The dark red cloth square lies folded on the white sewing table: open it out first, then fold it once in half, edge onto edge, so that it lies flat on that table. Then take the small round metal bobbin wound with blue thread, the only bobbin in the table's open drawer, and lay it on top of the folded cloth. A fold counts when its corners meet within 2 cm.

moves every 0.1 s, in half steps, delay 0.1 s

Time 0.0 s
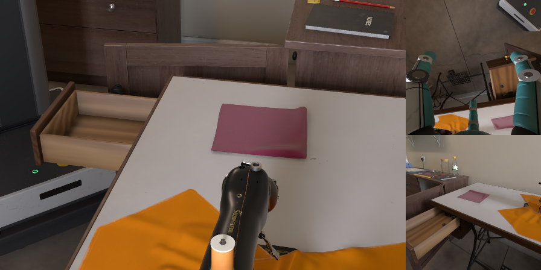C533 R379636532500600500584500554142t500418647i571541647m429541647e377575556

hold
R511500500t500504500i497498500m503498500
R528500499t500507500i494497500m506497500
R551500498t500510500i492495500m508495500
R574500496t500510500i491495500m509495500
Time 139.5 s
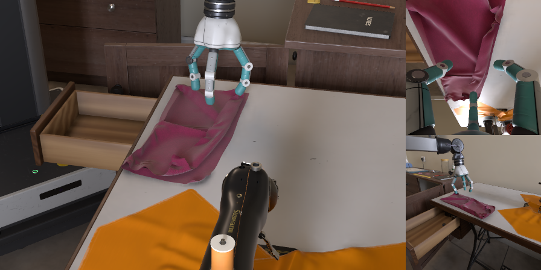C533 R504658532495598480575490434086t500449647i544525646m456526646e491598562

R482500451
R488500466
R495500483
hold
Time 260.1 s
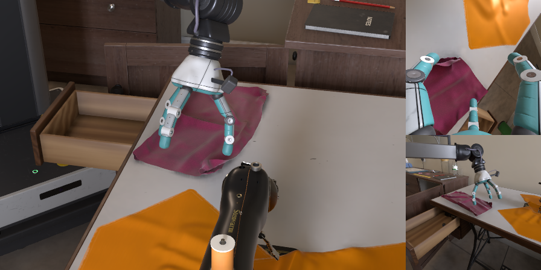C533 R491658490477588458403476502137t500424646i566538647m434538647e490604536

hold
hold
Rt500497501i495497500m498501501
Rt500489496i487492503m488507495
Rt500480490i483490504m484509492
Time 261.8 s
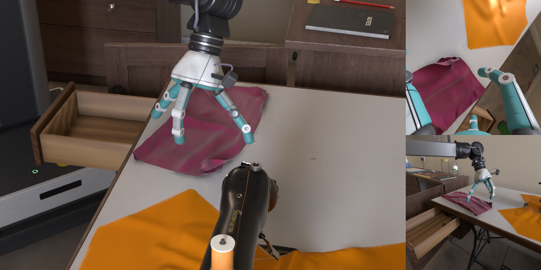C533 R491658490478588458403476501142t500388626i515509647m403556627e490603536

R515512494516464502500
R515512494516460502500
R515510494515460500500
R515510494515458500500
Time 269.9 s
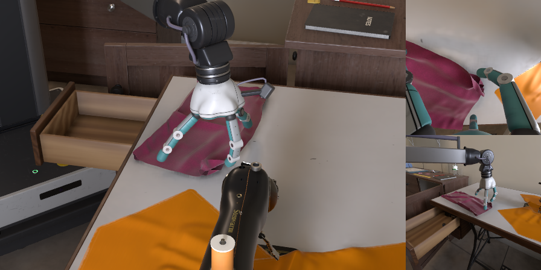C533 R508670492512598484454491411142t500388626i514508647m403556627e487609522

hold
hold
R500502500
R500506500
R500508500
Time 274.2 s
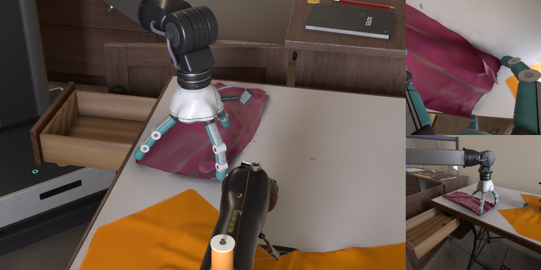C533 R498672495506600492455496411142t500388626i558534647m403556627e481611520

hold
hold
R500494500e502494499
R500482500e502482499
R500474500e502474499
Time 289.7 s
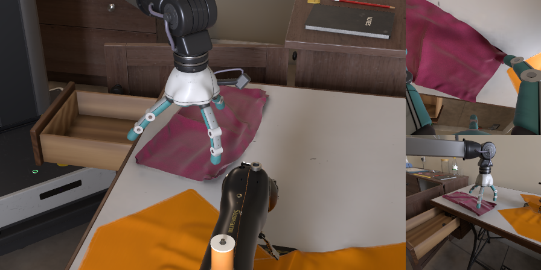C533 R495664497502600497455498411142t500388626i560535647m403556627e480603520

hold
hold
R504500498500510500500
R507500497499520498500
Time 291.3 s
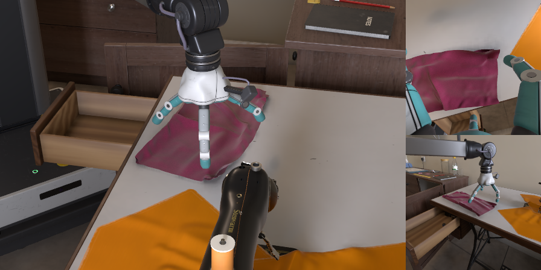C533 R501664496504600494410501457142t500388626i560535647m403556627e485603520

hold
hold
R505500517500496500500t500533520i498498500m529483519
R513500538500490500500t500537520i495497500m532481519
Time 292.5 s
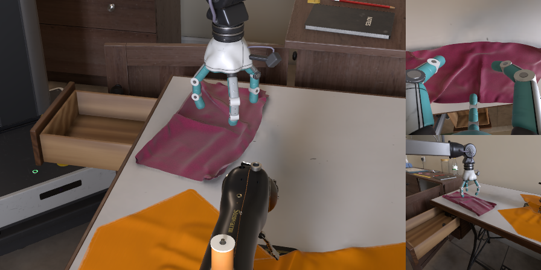C533 R512664529501600497423499437095t500435647i539522647m451528646e494603547

R528500584503480501500t500510500i495498500m510495500
R529500586503480501500t500511500i495497500m510495500
R527500582503482503500t500511500i496498500m510494500
R526500578503484503500t500510500m510494500
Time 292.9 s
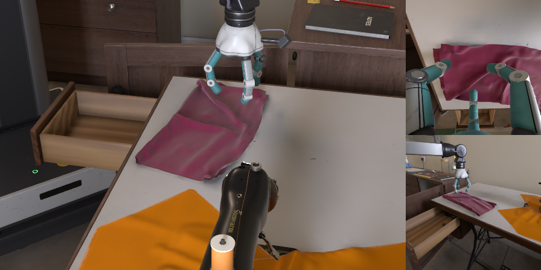C533 R519664549500600499434500425068t500450647i530517647m465521647e501603567

R521500563503486501500t500510500m504497500
R516500543502490499500t500511500m504498500
R509500522t500511500
R503500507t500506498i492495497m509494497
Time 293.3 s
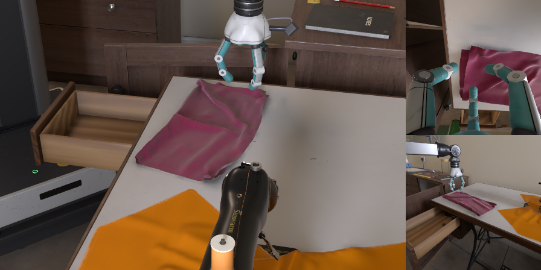C533 R522664559500600500440500420053t500463647i528517647m471517647e504603575

Rt500502499i500500499m501499500
Rt500503500i499499500m501499500
Rt500501501i504502502m497502502
Ri503501501
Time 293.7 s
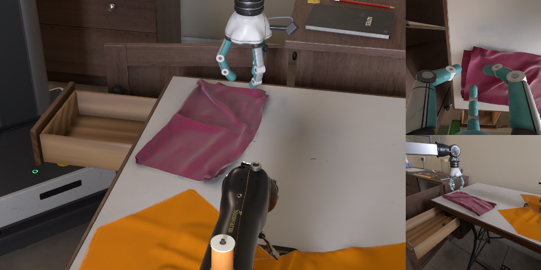C533 R522664559500600500440500420047t500467646i526515646m473515646e504603575

R506500493i502501500m498501500
R517500482498502496500
R529500471500504494500
R536500461499506492500
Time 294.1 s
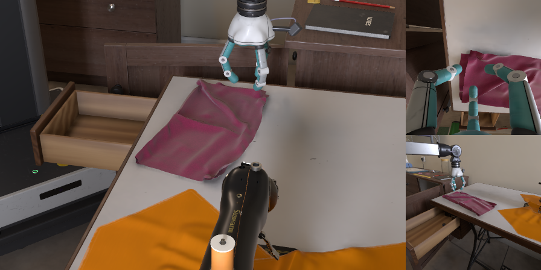C533 R526664556502600500439502421050t500467647i529516646m471516646e506603572

R543500457498508490500
R545498456498508490500
R540498460498506490500
R532498467499506492500
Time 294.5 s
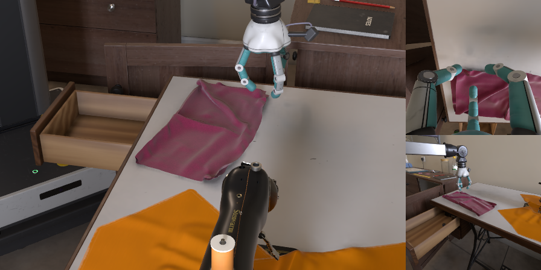C533 R535664546509600499435505424050t500467647i529516646m471516646e512603564

R518498480500504494500
R508500493
hold
R500500500
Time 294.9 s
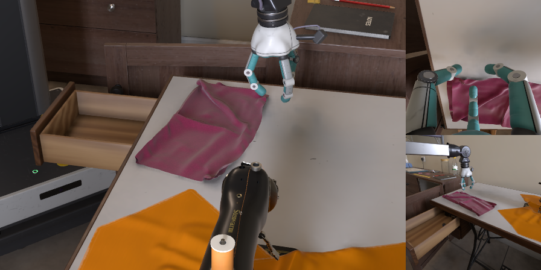C533 R538664544512599498434507426050t500467647i529516646m471516646e513603562

hold
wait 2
R500506500
R500512500
R500514500
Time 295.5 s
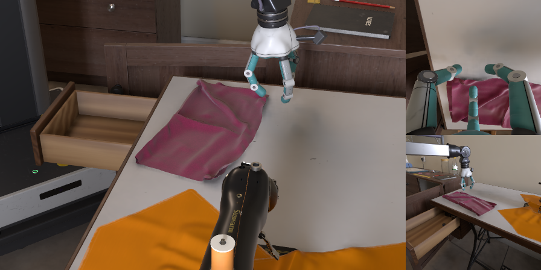C533 R538665544512599498434507426050t500467647i529516646m471516646e513604562

hold
hold
hold
R497498488
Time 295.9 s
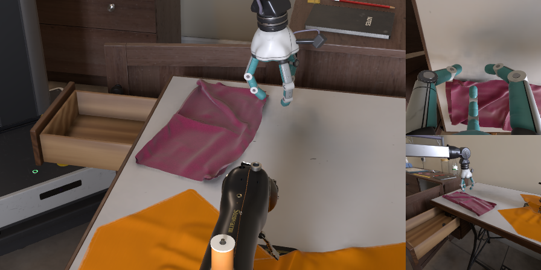C533 R538666544512599498434507426050t500467647i529516646m471516646e513605562

R496498474
R494500459
R494500453
R493500451
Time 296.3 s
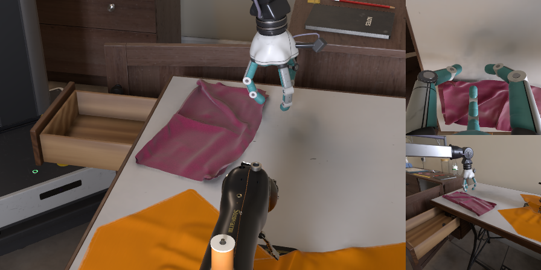C533 R537666537512599498434507426050t500467647i529516646m471516646e512605557

R494500453
R494500459
R496500469
R498500484
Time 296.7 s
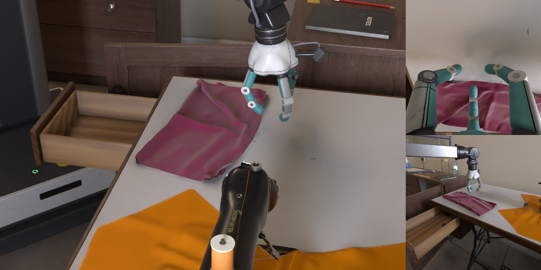C533 R535666528512599498434507426050t500467647i529516646m471516646e511605548

hold
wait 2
R500508500e501508502
R500518500e501520502
R500524500e501522502
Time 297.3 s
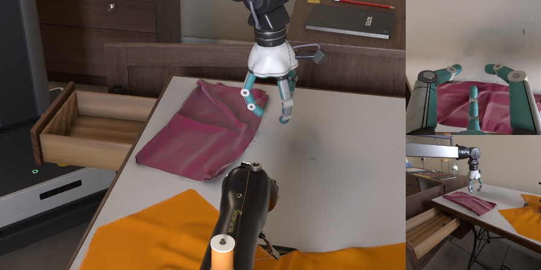C533 R535667527512599498434507426050t500467647i529516646m471516646e511607546

hold
hold
hold
R502500499
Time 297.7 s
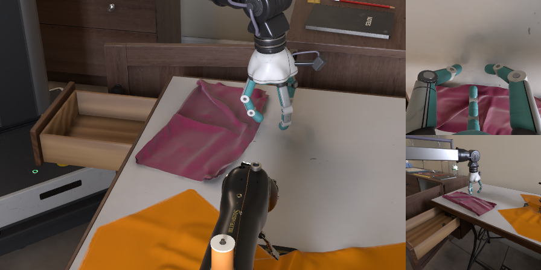C533 R535669527512599498434507426050t500467647i529516646m471516646e511608546

hold
R503500501
hold
hold
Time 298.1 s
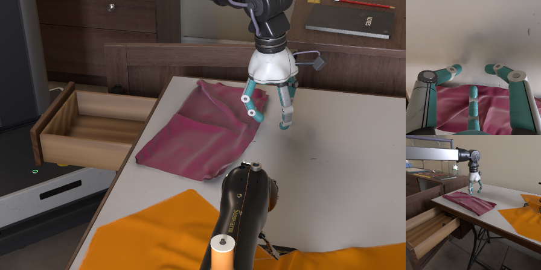C533 R536669527512599498434507426050t500467647i529516646m471516646e512608546

hold
R500502500
hold
R500504500
R500506500
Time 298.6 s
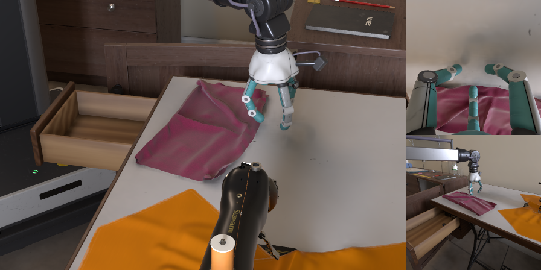C533 R536670527512599498434507426050t500467647i529516646m471516646e512609546

R500508500
R500508500
R500508500
R500508500
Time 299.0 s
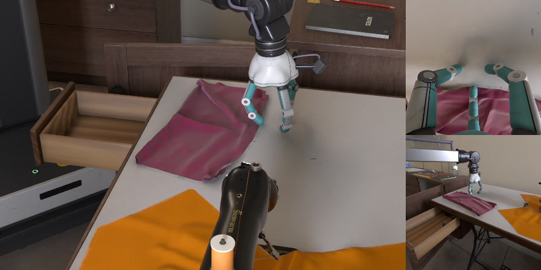C533 R536671527512599498434507426050t500467647i529516646m471516646e512610546

R499508498
R502500499m499501502e500498500
Rm497502503
hold
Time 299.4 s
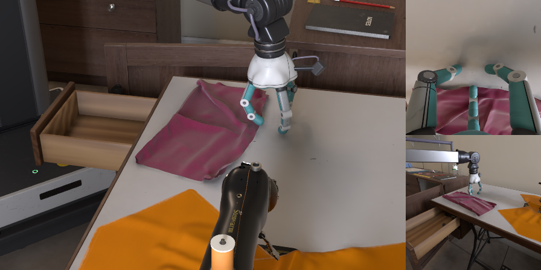C533 R535672527511599498434506426049t500467647i529516646m473516645e512611546

Rm497502503
hold
R503500501
R504502505m496503502
R506502510m495503502
R508502514m494502502
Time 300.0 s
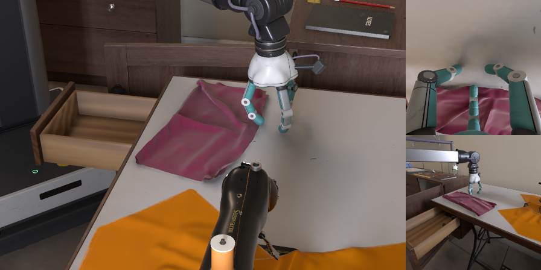C533 R535672527511599498434506426049t500467647i529516646m474517646e512611546

R509502516m492500503
R509500516m492500503
R508500514498500496500m491500503
Rm490499503
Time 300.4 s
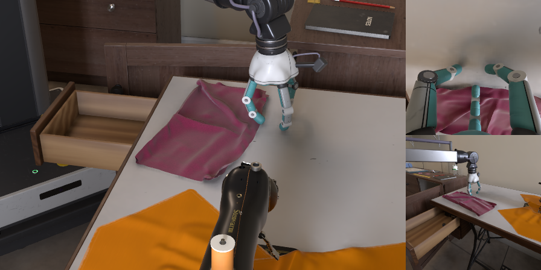C533 R536672530511599498434506425049t500467647i529516646m476520646e512611549

hold
R503502503m489498503
hold
Rm488497502
R503500503
R503498503m487496502
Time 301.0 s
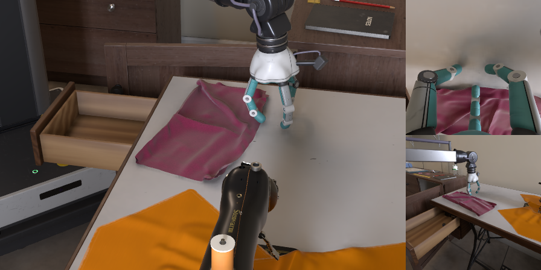C533 R537671531511599497434505425050t500467647i529516646m474519646e513610550

Rm488496502
hold
R501500502
hold
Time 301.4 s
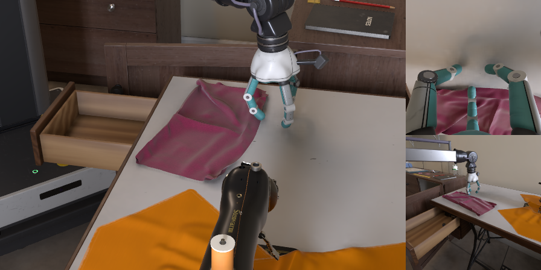C533 R537671531512599497434506425052t500467647i529516646m467514647e513610550

Rm495500501
Rm496500501
R500500506m497501501
R501500508m498501501
R502500510m498501501
R504500509m498502501
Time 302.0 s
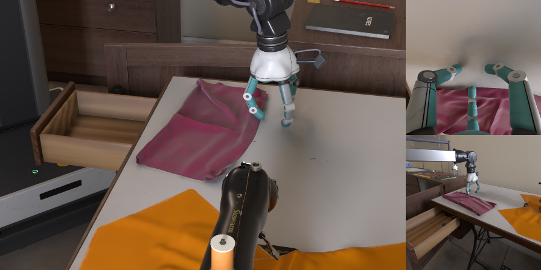C533 R537671532512599497434506425051t500467647i529516646m469516647e512610551

Rm498501501
Rm498500501
Rm498499501
Rm499499501
hold
R502500506
R504502509m499499500
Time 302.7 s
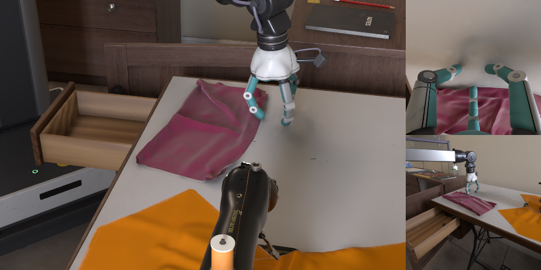C533 R537671533512599497434506425051t500467647i529516646m470517647e513610552

R503500512m499499500
R502500510m499498500
R502500510m498499501
R502500510
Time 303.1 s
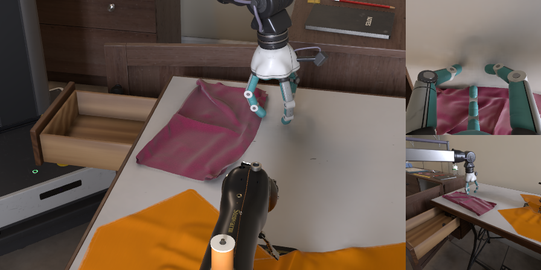C533 R537671535512599497434506425050t500467647i529516646m471516647e513610554

R502500510
R504500509
R503500507
hold
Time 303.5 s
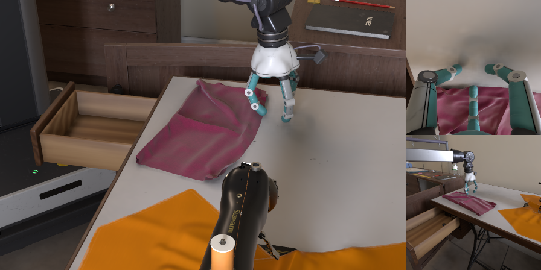C533 R538671537512599497434506425050t500467647i529516646m472516647e513610556

hold
Rm497500500
R500496500
R500488500e500488500
R500482500m499500500e500482500
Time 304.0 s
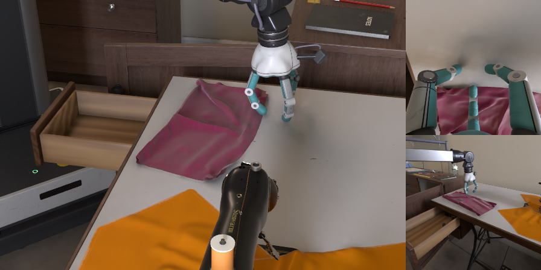C533 R538671537512599497434506425051t500467647i529516646m470516647e513609556

R500486500m501500500e502486499
hold
hold
R497500486
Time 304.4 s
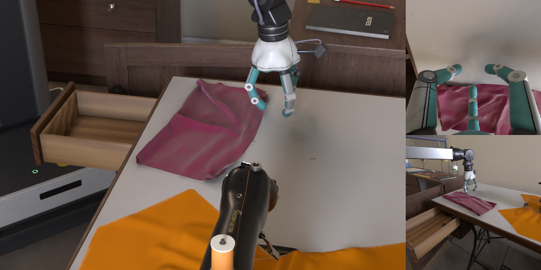C533 R538668537512599497434506425051t500467647i529516646m470516647e513607556

R492500471497500499500
R489500457496500500500
R489498453496502500500
R488498451496502500500
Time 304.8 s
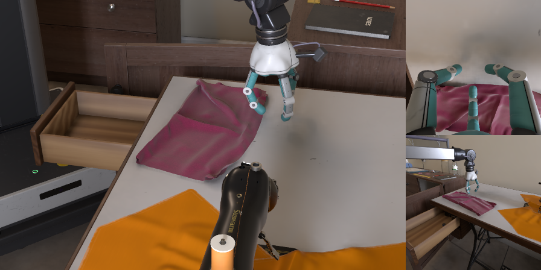C533 R536668530513599495434505425050t500467647i529516646m471516647e511607550

R487498453495500498500
R487498453493500499500
R488500455
R488500477496500500500
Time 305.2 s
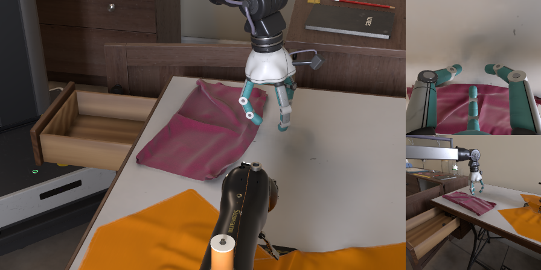C533 R534668520513599491433503426050t500467647i529516646m471516647e509607542

R488500498
hold
hold
hold
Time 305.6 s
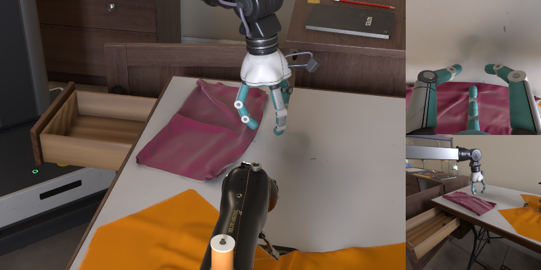C533 R532668518514599490433502426050t500467647i529516646m471516647e507607543

hold
R498504501
R498510501
R500514500
hold
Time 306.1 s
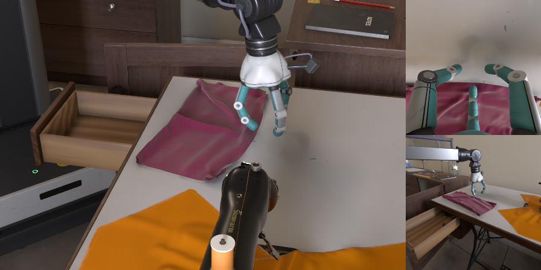C533 R532669518514599490433502426050t500467647i529516646m471516647e507609543

hold
hold
R500500500
R500502500
R500504500
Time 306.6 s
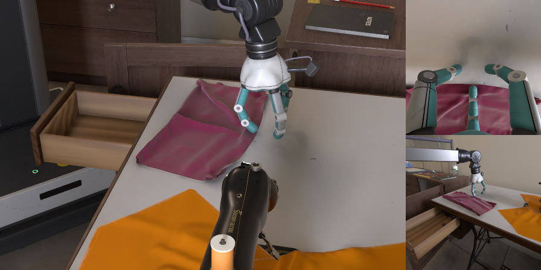C533 R532670518514599490433502426050t500467647i529516646m471516647e507610543

R500506500
R500506500
R500508500
R500500500m500501500e500498500
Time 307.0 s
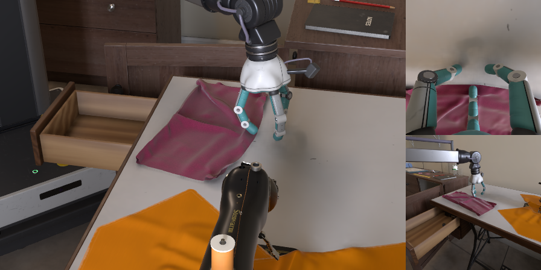C533 R532671518513599490433502426050t500467647i529516646m472516646e507611543

hold
Rm499502502
R500498500m499501501
Rm499501501
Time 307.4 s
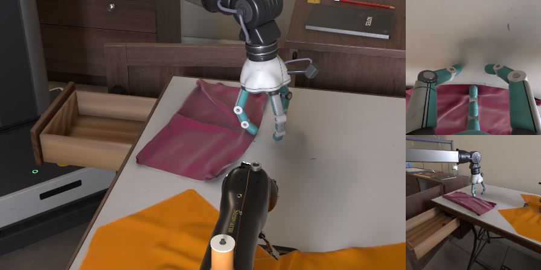C533 R532671518513599490433502426050t500467647i529516646m472516647e507610543

R500500500
R502500504
R502500510
R503500512
R503500512
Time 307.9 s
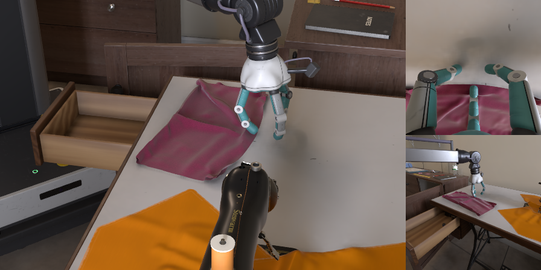C533 R532671520514599490433502426050t500467647i529516646m472517647e507610544

R502500510m498500500
R500500511
R500500511m498499500
R502500510
